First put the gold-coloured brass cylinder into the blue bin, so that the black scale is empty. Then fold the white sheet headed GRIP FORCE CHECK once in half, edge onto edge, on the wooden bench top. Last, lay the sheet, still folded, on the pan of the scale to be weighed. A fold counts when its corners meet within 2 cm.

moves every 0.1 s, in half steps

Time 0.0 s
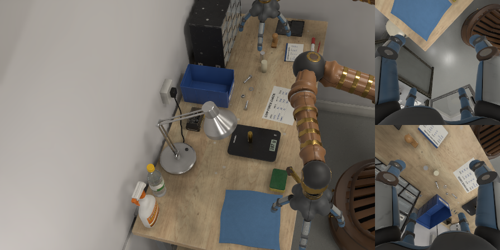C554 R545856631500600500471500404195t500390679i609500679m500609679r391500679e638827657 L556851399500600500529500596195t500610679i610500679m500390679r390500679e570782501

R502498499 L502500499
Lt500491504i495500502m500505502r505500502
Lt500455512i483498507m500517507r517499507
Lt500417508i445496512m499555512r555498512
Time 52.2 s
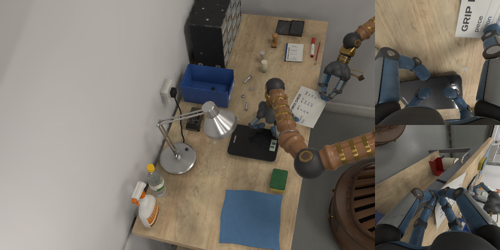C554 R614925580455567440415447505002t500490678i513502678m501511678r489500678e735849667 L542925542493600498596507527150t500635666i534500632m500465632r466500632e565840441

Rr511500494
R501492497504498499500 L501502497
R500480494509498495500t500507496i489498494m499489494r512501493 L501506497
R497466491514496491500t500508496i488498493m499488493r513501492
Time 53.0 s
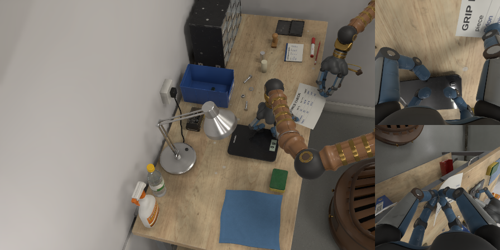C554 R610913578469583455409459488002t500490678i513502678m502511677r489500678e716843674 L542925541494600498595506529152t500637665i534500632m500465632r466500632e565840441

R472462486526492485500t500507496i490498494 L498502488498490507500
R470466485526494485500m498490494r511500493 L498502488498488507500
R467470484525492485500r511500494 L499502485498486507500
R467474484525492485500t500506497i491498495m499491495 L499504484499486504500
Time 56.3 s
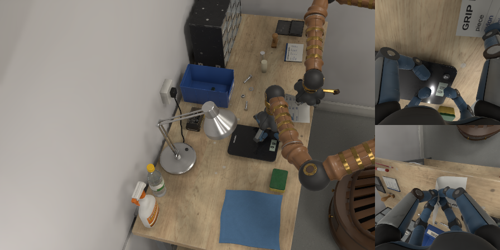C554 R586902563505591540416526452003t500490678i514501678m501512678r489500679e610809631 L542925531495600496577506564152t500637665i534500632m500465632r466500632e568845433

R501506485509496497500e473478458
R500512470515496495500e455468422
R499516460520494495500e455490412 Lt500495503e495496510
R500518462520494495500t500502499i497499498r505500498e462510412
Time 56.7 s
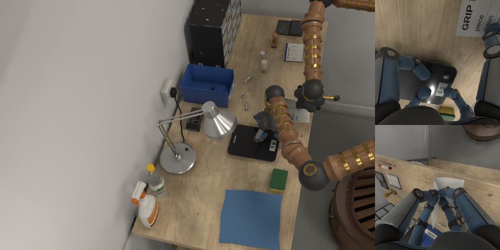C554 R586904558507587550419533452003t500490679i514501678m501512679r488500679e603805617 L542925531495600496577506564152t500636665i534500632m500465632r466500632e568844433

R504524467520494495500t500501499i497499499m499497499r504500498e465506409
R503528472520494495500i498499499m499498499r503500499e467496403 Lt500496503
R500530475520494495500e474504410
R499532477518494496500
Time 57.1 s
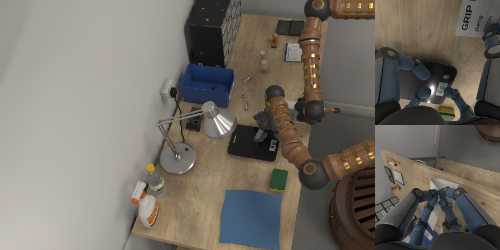C554 R586910552508577563422544455004t500489679i514501679m501512679r488500679e596805597 L542925531495600496576506564151t500636665i534500632m500465632r466500632e568844433

R503538484
R506542494
R504540501500500500500r504500498
R504534501
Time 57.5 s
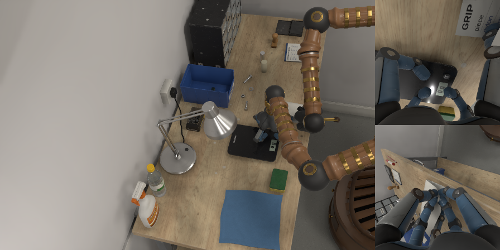C554 R586919550508574567424548456004t500489679i514501679m501513679r488500679e595813590 L542925531495600496576506564151t500636665i534500632m500465632r466500632e568844433

R502524499
R503516501
Ri497499499
Rt500503499m499497499r505500498 L502502499
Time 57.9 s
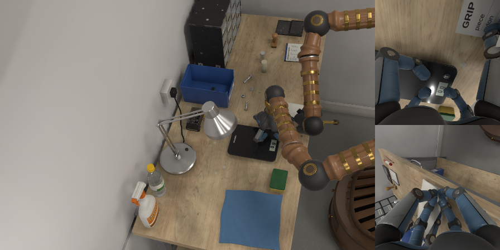C554 R586922549508574567424548456003t500489679i513500678m501512678r488500679e595815590 L542925531495600496576506564151t500636665i534500632m500465632r466500632e568844433

Rm499497498r505500497 L504490501
L508478497
R503504503m499498499r504500498 L499476484497500503500
Rt500502499i499500499 L482480466
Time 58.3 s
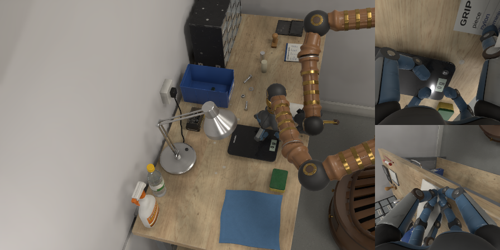C554 R586922549508574566424547456003t500489679i513500678m501512678r488500679e595815590 L542922529494600495576508564148t500632668i534500632m500465632r466500632e568843431

L474478454e501480466
Rm499499499r503500498 L474474454e501478466
Rr503500499 L484482472e500488481
Rt500501499i500501500m499500500e499498496
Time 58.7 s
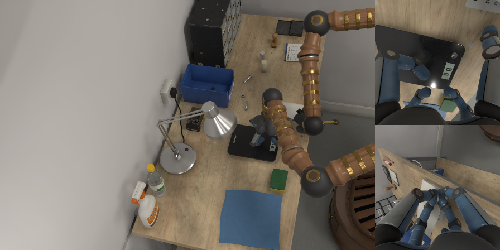C554 R586922549508574566424547456003t500489679i513500678m500512678r488500679e595815590 L536918520493600495576508564147t500632668i534500632m500465632r466500632e568839424

Rt500502499i499500500m500499500
Rr504500498
R503498501t500503499m499498499
Ri498501499
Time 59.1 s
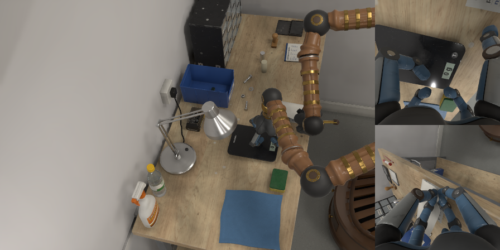C554 R586922549508574566424547456004t500488679i513500678m501512678r488499680e594814589 L536918520493600494576509564147t500632668i534500632m500465632r466500632e568839424

hold
Rr505501498
Ri498500499
Rr504500498
R503500503t500502499i499500500 L498478505500506500500
R504502505m499498500 L489450510500512500500
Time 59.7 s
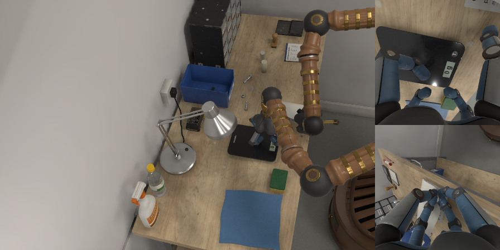C554 R586922549508574566424547456004t500489679i513500678m501512679r488500680e595814590 L535914521493600495578509562147t500632668i534500632m500465632r466500632e568838424

Rr503500498 L484432522500518500500e481458519
R506502504m499499499 L484428535499526498500e477452531
L491446554501530497500e478462546
Rm500499499 L504476566501534497500e483486556
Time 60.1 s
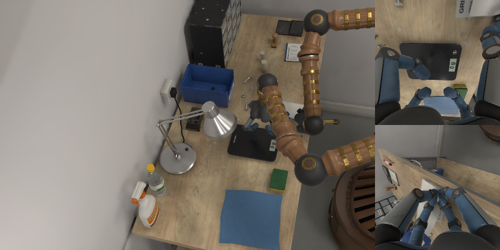C554 R586922550508574566424547456004t500489679i513500678m500512679r487500680e595814590 L532902530494600497589507545147t500632668i534500632m500465632r466500632e563829430

L511494575501536497500e486494564
L514500578501534496500
L514500578501534496500
L516500579501536497500
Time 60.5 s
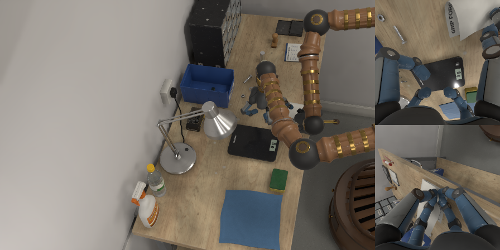C554 R586922550508575566424547456004t500489679i513500678m500512679r487500680e595814590 L535902545496600498597504522147t500632668i534500632m500465632r466500632e561828445

L516500579501536497500e495494573
L514502580501534497500e497490577
L514504578503534497500e500496574
L515508575503534497500e505502570
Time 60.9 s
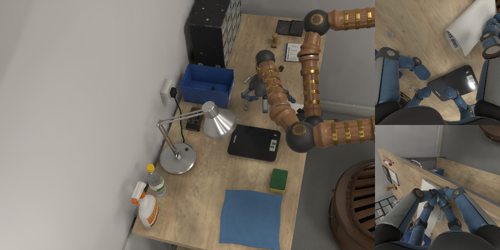C554 R586922550508575566424547456004t500489679i513500678m500512679r487500680e595814590 L538903564499600499600501491147t500632668i534500632m500465632r466500632e560826461

L516526564501528497500
L518552553502516499500
Rr503500499 L517568537503506501500
L512566521501502502500e514532529
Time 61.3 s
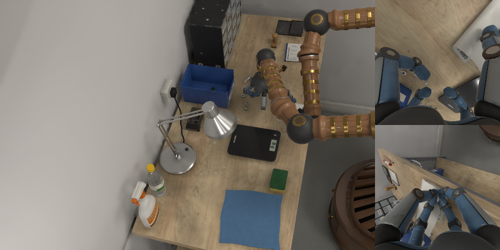C554 R586922550508575566424547456004t500489679i513500678m500512679r487500680e595814590 L541915575501600500598499480147t500632668i534500632m500465632r466500632e563831473

L511554513e512524521
L510540511e510522516
L511532509e509520514
L510528509e508516512
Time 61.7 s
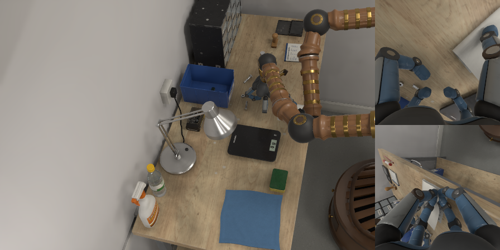C554 R586922550508575566424547456004t500489679i513500678m500512679r487500680e595814590 L543924577500600499598500480147t500632668i534500632m500465632r466500632e565836477

L504526507
L499526503
L498516501
hold
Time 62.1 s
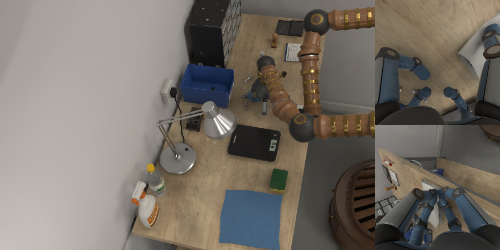C554 R586922550508575566424547456004t500489679i513500678m500512679r487500680e595814590 L542927578502600499598498480150t500635666i534500632m500465632r466500632e566838479

L506492498
L508470499
L506454500
L504450501e492474496
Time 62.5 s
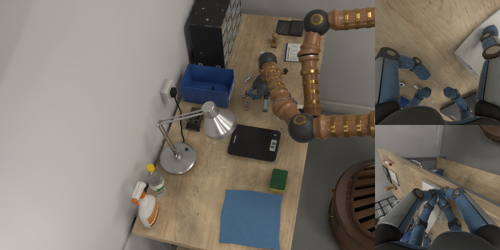C554 R586922550508575566424547456004t500489679i513500678m500512679r487500680e595814590 L543921578500600500598500480147t500632668i534500632m500465632r466500632e565836477

L502466499
hold
L502498499
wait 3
L503498501
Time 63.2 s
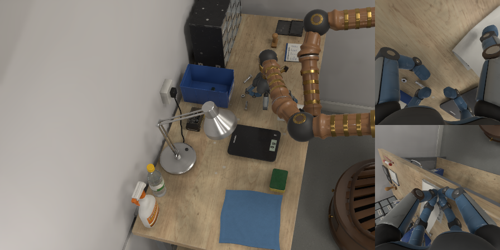C554 R586922550508575566424547456004t500489679i513500678m500512679r487500680e595814590 L543918578500600500598500480147t500632668i534500632m500465632r466500632e564833477

L503498503
hold
hold
L530502494
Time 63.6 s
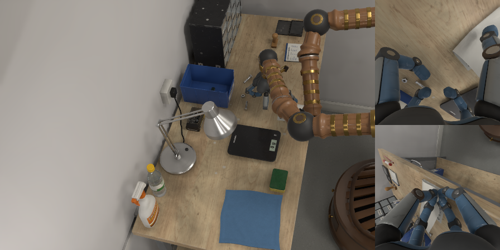C554 R586922550508575566424547456004t500489679i513500678m500512679r487500680e595814590 L543918578500600500598500480147t500632668i534500632m500465632r466500632e564833477

L557508489
L568510488e501514483
L563510491e502512487
L539524495e505518496
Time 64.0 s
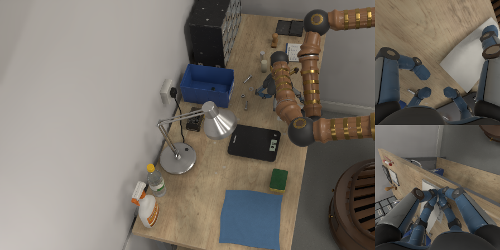C554 R586922550508575566424547456004t500489679i513500678m500512679r487500680e595814590 L556920576499600500598501480147t500632668i534500632m500465632r466500632e564836473

L514538497e508522506
L500538500e509520508
L496528501e507514508
L498514501
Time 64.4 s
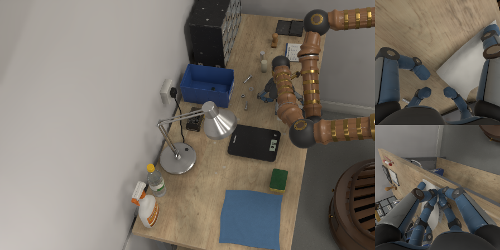C554 R586922550508575566424547456004t500489679i513500678m500512679r487500680e595814590 L557927576501600500598499480150t500635666i534500632m500465632r466500632e566840474

L502504499
L506474500
L504446501
R503500501 L479456507e492474509
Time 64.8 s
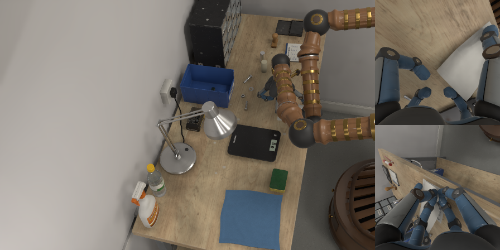C554 R586922550508575566424547456004t500489679i513500678m500512679r487500680e595814590 L557924576501600500598499480148t500633668i534500632m500465632r466500632e565838473

L458486512e498484520
L468518511e506504517
L489536504e508518512
L500538500e509520508
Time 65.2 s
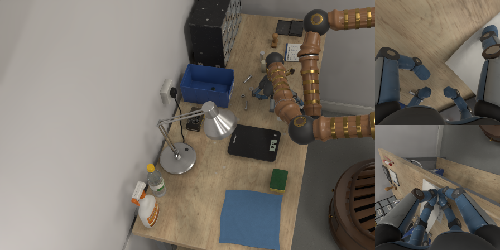C554 R586922550508575566424547456004t500488679i513500679m501512679r487500680e595814590 L551924578500600500598499480147t500632668i534500632m500465632r466500632e565837476

L498528501e507514508
L498514501
L502502499t500499501
L506472500t500499501
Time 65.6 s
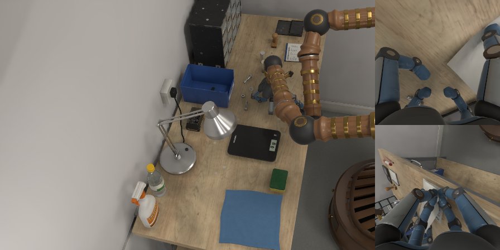C554 R586922550508574566424547456004t500488679i513500679m501512679r487500680e595814590 L550927578502600499598498480150t500635666i534500632m500465632r466500632e566839477

L503446501t500499501
L479456505t500499501
L458486512t500498501e501486523
L446498516e503488535
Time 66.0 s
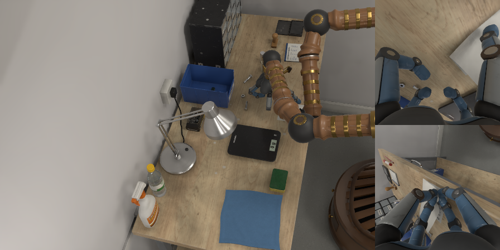C554 R586922550508574566424547456004t500488679i513500679m501512679r487500680e595814590 L545920579500600500598500480148t500633668i534500632m500465632r466500632e565835478

L446502516e507494533
L468518511e509506527
L492536503e510516516
L500538500
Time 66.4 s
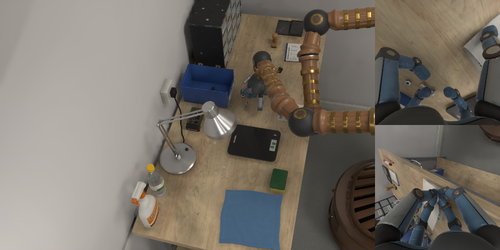C554 R586922550508575566424547456004t500488679i513500679m501512679r487500680e595814590 L538924581501600499598499480147t500632668i534500632m500465632r466500632e566835483

L497528499
hold
L504504499
L506474500
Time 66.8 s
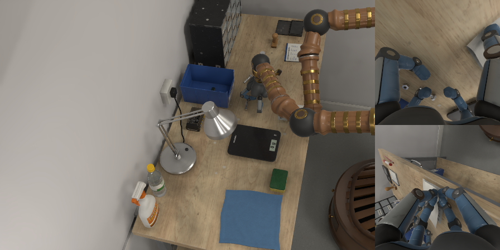C554 R586922550508574566424547456004t500488679i513500679m501512679r487500680e595814590 L537927581502600499598498480149t500634666i534500632m500465632r466500632e567837484

L504448501
L481458506
L458488512e505482534
L468518511
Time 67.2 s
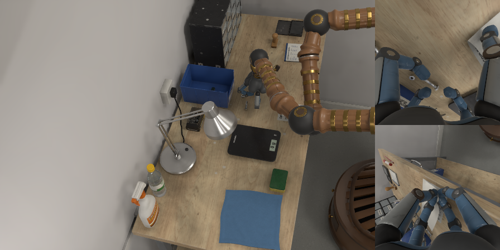C554 R586922550508574566424547456004t500488679i513500679m501512679r487500680e595814590 L533921583500600500598500480147t500632668i534500632m500465632r466500632e566833486

L491534503
L499538498
L498528501
L500514500
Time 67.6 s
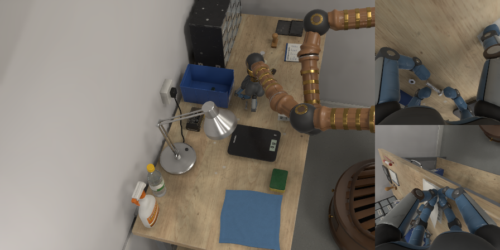C554 R586922550508574566424547456004t500488679i513500679m501512679r487500680e595814590 L530927583501600500598499480150t500635666i534500632m500465632r466500632e568836489

hold
hold
hold
R503498501t500502499
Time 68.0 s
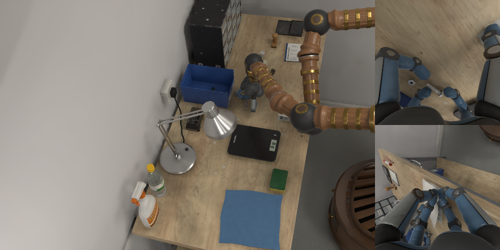C554 R586922550508574566424547456004t500488679i513500679m501512679r487500680e595814590 L530928583502600499598497480150t500635666i534500632m500465632r466500632e569836489

R503494501t500497500i504500500m499504500r498500499
R502490499t500487501i512500501m499512501r489500500
R502488499t500483500i516500500m499517500r483500499
R501490497t500485499i514500500m500515500r484500499
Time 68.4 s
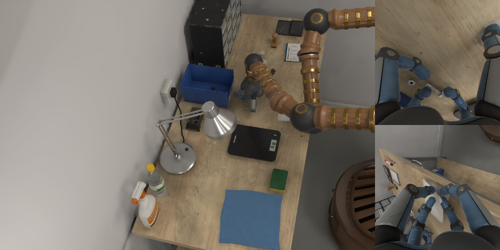C554 R586921550508574566424547456030t500474680i525500679m500524679r476500679e595813590 L530928583503600499598497480150t500635666i534500632m500465632r466500632e568836489

R498492494r490500500
R498492488
R497492480
R502488461
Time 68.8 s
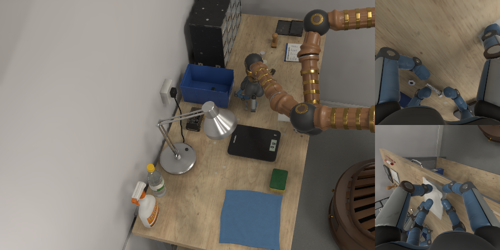C554 R586919546508575566424547456042t500469679i531500679m500531679r470500679e594813588 L530928583503600499598497480150t500635666i534500632m500465632r466500632e569836489

R510484448499500503500e495496466
R519478458489502510500e498482501
R525474481476506517500e505478547
R532470500470508519500e512472578
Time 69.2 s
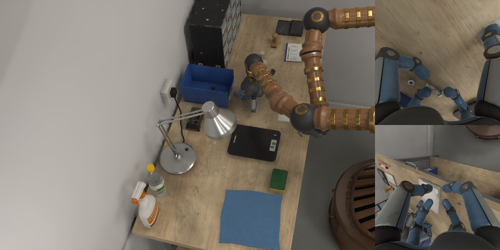C554 R589914538503582557419535453042t500469679i531500679m500531679r470500679e594810589 L530928583502600499598498480150t500635666i534500632m500465632r466500632e568836489

R537470511468508519500e518470589
R537472521470508519500
R536474530470508519500
R534476539470508519500
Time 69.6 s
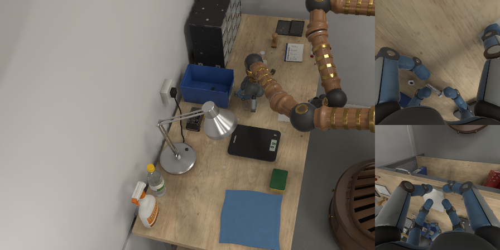C554 R597909543491593537412511453042t500469679i531500679m500531679r470500679e599804609 L530928583503600499598497480150t500635666i534500632m500465632r466500632e568836489

R534476545470510519500
R535478547470508519500
R534482545470508519500e572494619
R533488542470508519500e580500612
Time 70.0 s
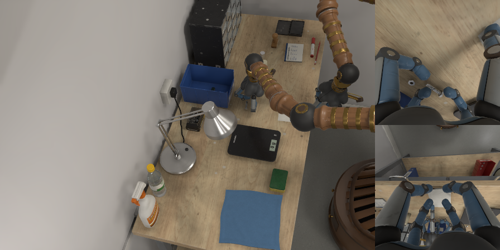C554 R603905551481596519410490458042t500469679i531500679m500531679r469500679e613802635 L530928583502600499598497480150t500635666i534500632m500465632r466500632e568836489

R531496536470508517500e590512609 Le502504499
R524504526468506513500e598524602
R517510518467504509500e607532599
R512516511465504508500e616538592
